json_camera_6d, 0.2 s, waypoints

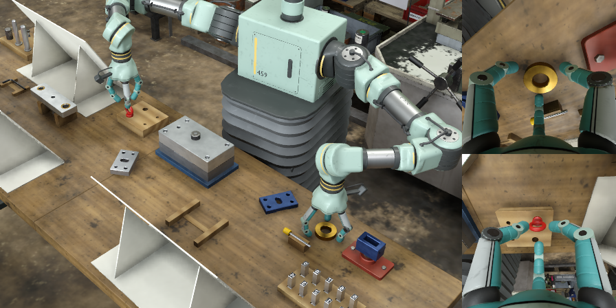R -329 -172 2038, -1 78 63, -26 -61 75, 38, tips 0 -27 147, 23 13 147, -24 14 146. L 251 197 1710, -1 78 63, 72 44 -53, 76, tips 0 46 146, 40 -23 147, -40 -23 147. Camera 1243, 1 -78 -63
{"right": {"position": [-0.329, -0.172, 2.038], "rotation": [-0.965, 0.156, -0.210, -0.261, -0.611, 0.747], "gripper": 0.038, "thumb": [0.000, -0.027, 0.147], "index": [0.023, 0.013, 0.147], "middle": [-0.024, 0.014, 0.146]}, "left": {"position": [0.251, 0.197, 1.710], "rotation": [0.692, -0.451, 0.564, 0.722, 0.440, -0.534], "gripper": 0.076, "thumb": [0.000, 0.046, 0.146], "index": [0.040, -0.023, 0.147], "middle": [-0.040, -0.023, 0.147]}}

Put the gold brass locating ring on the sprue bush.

{"right": {"position": [-0.329, -0.173, 2.037], "rotation": [-0.965, 0.156, -0.209, -0.261, -0.611, 0.747], "gripper": 0.038, "thumb": [0.000, -0.027, 0.147], "index": [0.024, 0.014, 0.147], "middle": [-0.024, 0.014, 0.146]}, "left": {"position": [0.251, 0.199, 1.710], "rotation": [0.692, -0.451, 0.565, 0.722, 0.439, -0.535], "gripper": 0.055, "thumb": [0.000, 0.034, 0.146], "index": [0.029, -0.017, 0.147], "middle": [-0.030, -0.017, 0.147]}}
